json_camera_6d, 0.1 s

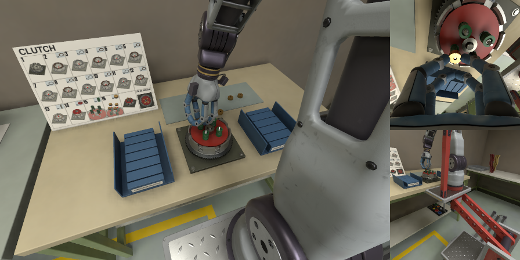R 7 -33 549, -17 75 64, 65 57 -49, 18, tips 18 -16 147, 18 18 147, -18 6 143, -18 -6 143. Base. Head -19 49. Camera 1374, 0 -65 -76
{"arm": {"position": [0.007, -0.033, 0.549], "rotation": [0.737, -0.335, 0.587, 0.653, 0.574, -0.494], "gripper": 0.018, "thumb": [0.018, -0.016, 0.147], "index": [0.018, 0.018, 0.147], "middle": [-0.018, 0.006, 0.143], "ring": [-0.018, -0.006, 0.143]}, "base": [0.000, 0.000, 0.000], "head": [-0.331, 0.857]}

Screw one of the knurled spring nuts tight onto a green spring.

{"arm": {"position": [0.005, -0.037, 0.552], "rotation": [0.917, -0.101, 0.387, 0.338, 0.713, -0.615], "gripper": 0.005, "thumb": [0.018, -0.015, 0.146], "index": [0.018, 0.017, 0.146], "middle": [-0.018, 0.006, 0.142], "ring": [-0.018, -0.006, 0.142]}, "base": [0.000, 0.000, 0.000], "head": [-0.331, 0.857]}
